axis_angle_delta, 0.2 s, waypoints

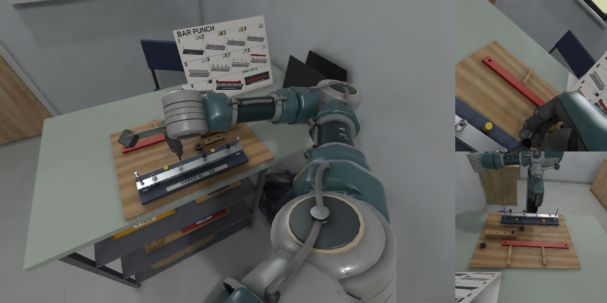R 447 -239 934, 2 -1 -100, 94 -34 2, 6, tips 15 35 124, 24 57 126, 6 56 125, -10 43 56, -22 42 51. Base. Camera 104 -62 1349, 43 -48 -76, -75 -67 0

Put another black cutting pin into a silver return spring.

position: -0.2 0.7 -0.7; rotation: 0.35 0.93 -0.13 0.4; gripper: 0.0; thumb: 0.1 1.5 -0.5; index: -0.2 -0.9 -0.3; middle: 0.0 -0.7 -0.3; ring: 0.0 0.0 0.0; little: 0.1 -0.1 0.0
base: 0.0 0.0 0.0
